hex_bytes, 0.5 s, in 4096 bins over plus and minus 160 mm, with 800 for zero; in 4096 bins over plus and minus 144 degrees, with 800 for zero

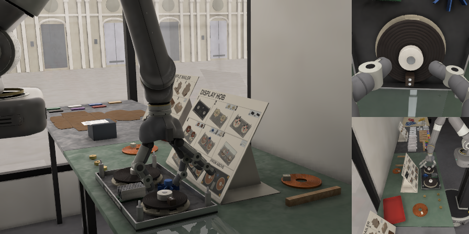R -45 360 998, 1 100 0, 92 -1 40, 52, tips 0 -38 176, 30 122 160, 0 36 178, -30 124 157. Base. Camera 1292, -1 19 98, 100 4 0

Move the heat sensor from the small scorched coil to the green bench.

7F67F9949800800800A91800800800800800800800800800800800800800800800
